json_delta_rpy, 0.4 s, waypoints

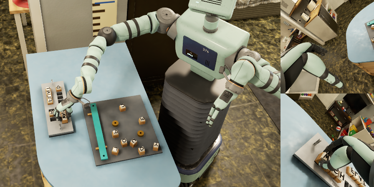R 717 -303 48, 0 1 -100, 84 -55 0, 21, tips 12 23 104, 17 56 105, 3 57 105. L 484 283 336, 0 0 -100, -100 0 0, 81, tips 13 10 103, 18 -89 104, 3 -90 105. Base. Camera 1359 541 1308, -57 -39 -72, -63 77 8

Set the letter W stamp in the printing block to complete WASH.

{"right": {"position": {"x": -0.1, "y": 0.1, "z": -2.5}, "rotation": {"roll": 0.0, "pitch": -0.1, "yaw": 0.0}, "grip": 0.07, "thumb": {"thumb_x": 2.1, "thumb_y": 20.0, "thumb_z": -6.3}, "index": {"index_x": -0.4, "index_y": -12.4, "index_z": -3.7}, "middle": {"middle_x": 0.4, "middle_y": -7.6, "middle_z": -2.7}}, "left": {"position": {"x": -0.1, "y": 0.1, "z": 0.1}, "rotation": {"roll": 0.0, "pitch": -0.1, "yaw": 0.0}}}
